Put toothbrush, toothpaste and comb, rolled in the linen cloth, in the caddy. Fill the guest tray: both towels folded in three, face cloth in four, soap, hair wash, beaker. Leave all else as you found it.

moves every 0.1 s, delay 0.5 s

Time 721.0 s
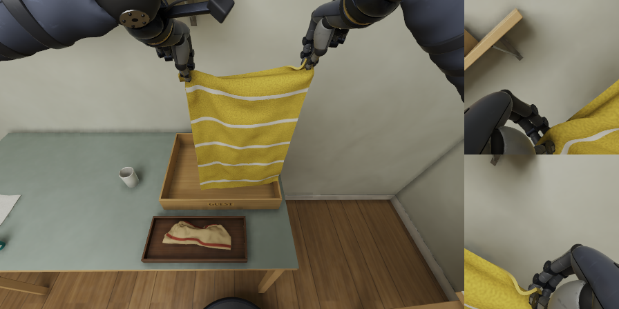C548 R541544360500598521499479598000t519544623i525554625m507551623r490543556l478542551e608546309 L476551359499598521502521402001t519459623i523441626m505444624r490457556l478458551e399524303 E500549

hold
hold
hold
hold
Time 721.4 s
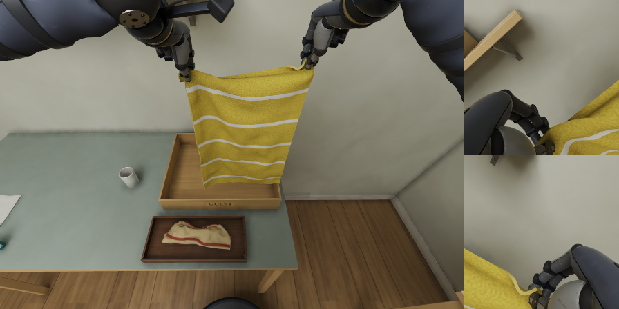C548 R541544360500598521499479598000t519544623i525554625m507551623r490543556l478542551e607546309 L476551360499598521502521402001t519459623i523441626m505444624r490457556l478458551e399524303 E500549

hold
hold
hold
hold
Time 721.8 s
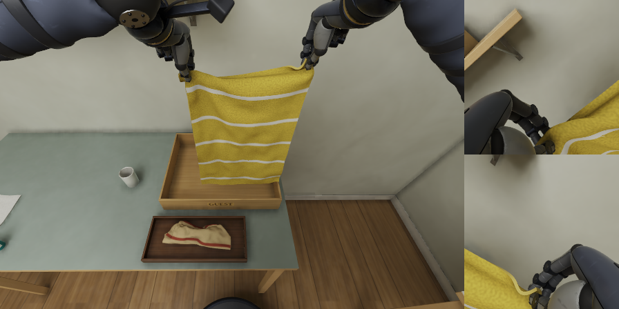C548 R541544360500598521499479598000t519544623i525554625m507551623r490543556l478542551e607546309 L476551360499598521502521402001t519459623i523441626m505444624r490457556l478458551e399524303 E500549

hold
hold
hold
hold
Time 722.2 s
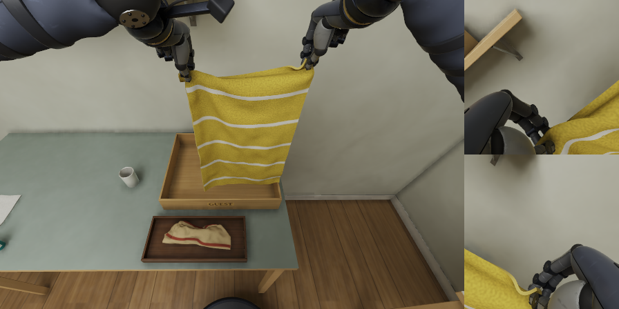C548 R541544360500598521499479598000t519544623i525554625m507551623r490543556l478542551e607546309 L476551360499598521502521402001t519459623i523441626m505444624r490457556l478458551e399524303 E500549

hold
hold
hold
hold
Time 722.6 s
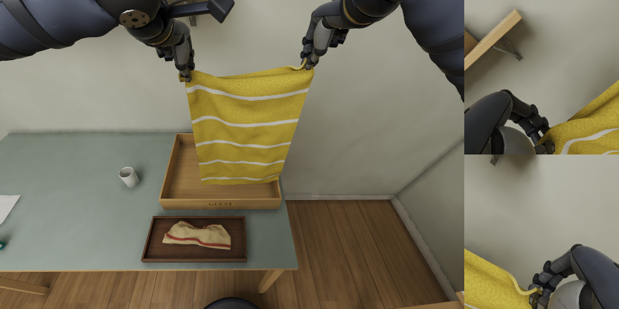C548 R541544360500598521499479598000t519544623i525554625m507551623r490543556l478542551e607546309 L476551360499598521502521402001t519459623i523441626m505444624r490457556l478458551e399524303 E500549

hold
hold
hold
hold
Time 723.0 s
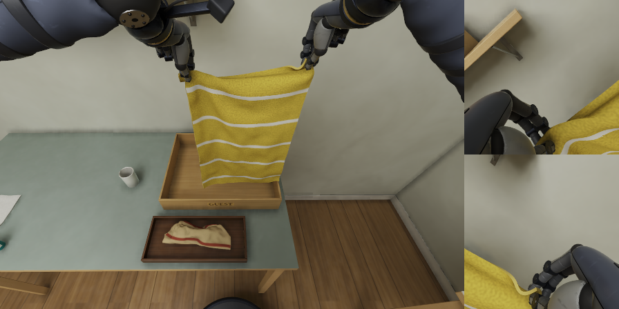C548 R541544360500598521499479598000t519544623i525554625m507551623r490543556l478542551e607546309 L476551360499598521502521402001t519459623i523441626m505444624r490457556l478458551e399524303 E500549

hold
hold
hold
hold
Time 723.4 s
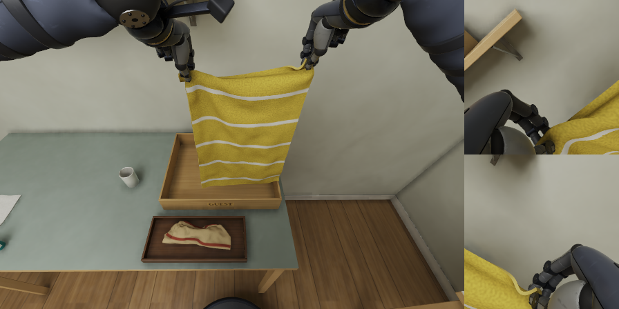C548 R541544360500598521499479598000t519544623i525554625m507551623r490543556l478542551e607546309 L476551360499598521502521402001t519459623i523441626m505444624r490457556l478458551e399524303 E500549

hold
R498500501 L498500501
R496500502 L496500502
R494500503 L492499503
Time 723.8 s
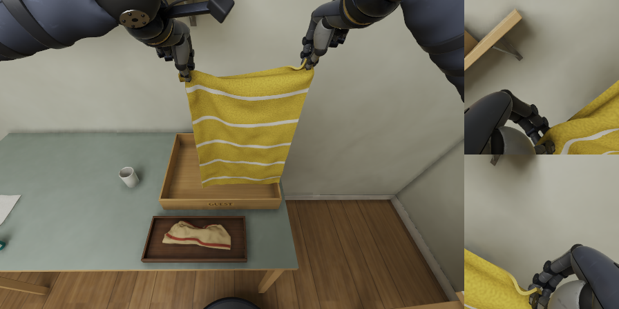C548 R541544360500598521499479598000t519544623i525554625m507551623r490543556l478542551e607546309 L476551360499598521502521402001t519459623i523441626m505444624r490457556l478458551e399524303 E500549

R492500503 L489499504
R490500504 L489500504
R490500504 L489500505
R491501504500499500500 L490500505
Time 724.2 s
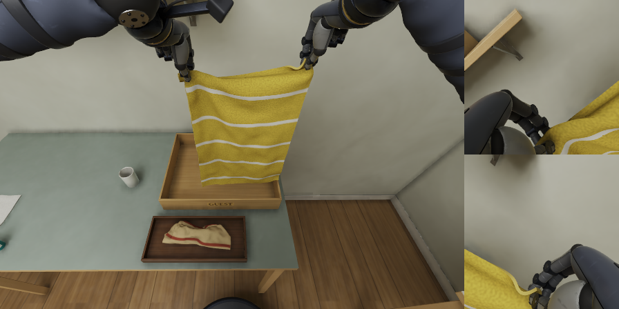C548 R541544361500598521499479598000t519544623i525554625m507551623r490543556l478542551e606546310 L475551360499598521502521402001t519459623i523441626m505444624r490457556l478458551e398524303 E500549

R492501504 L490499504
R494501503 L492499503
R496500502 L495500502
L497500500
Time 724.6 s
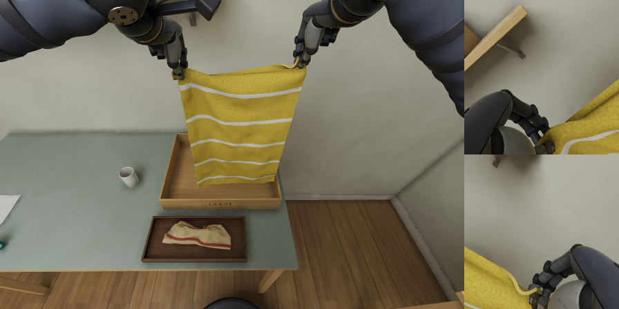C548 R537544363500598521499479598000t519544623i525554625m507551623r490543556l478542551e603546312 L470551362499598521502521402001t519459623i523441626m505444624r490457556l478458551e396525301 E500549

hold
hold
hold
R500500500
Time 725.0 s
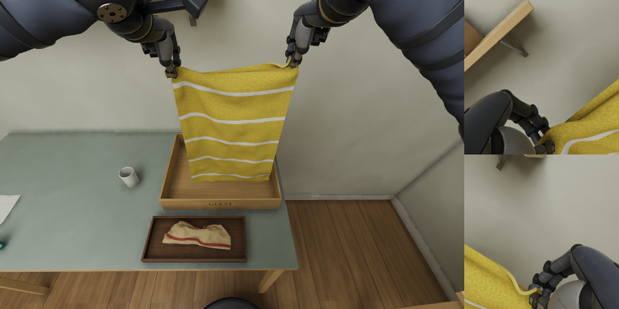C548 R534545364500598521498479598000t519544623i525555625m507551623r490543556l478542551e601545313 L467551363499598521502521402001t519459623i523441626m505444624r490457556l478458551e394526299 E500549

L500500500
R500501500 L500502500
R500506499e500506500 L500507500e500505499
R500514499e500513500 L500513500e500513499
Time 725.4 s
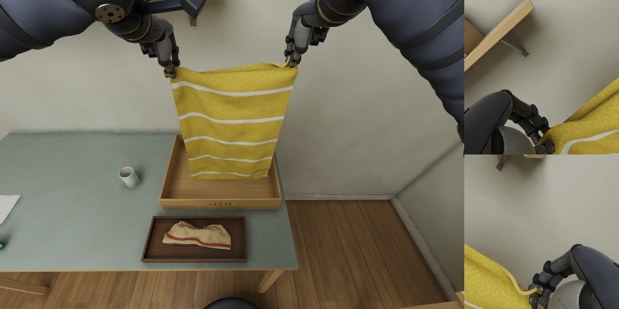C548 R534545364500598521498479598000t519544623i525555625m507551623r490543556l478542551e601545313 L467551363499598521502521402001t519459623i523441626m505444624r490457556l478458551e393527299 E500549

R500520500e500520500 L500520500e500520500
R500525501e501523500 L500525500e499523500
R500527500e501524499 L500527500e499524500
R500524500e501524500 L500524500e499524500
